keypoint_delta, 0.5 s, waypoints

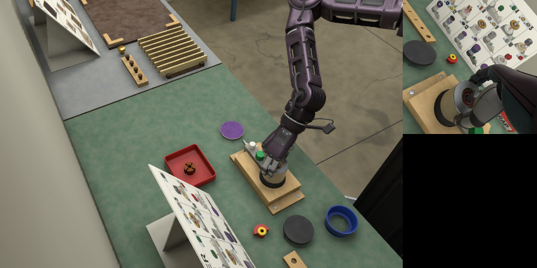R 201 764 509, 0 100 0, -70 0 -72, 55, tips 12 6 104, 20 73 105, 5 73 105, -8 36 47, -18 35 43. Base. Camera 861, 0 78 63, 100 0 0

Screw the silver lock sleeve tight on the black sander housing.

R499500499506499469499499531t506528495i498487499m500486497r500499500l500500500 B500500500
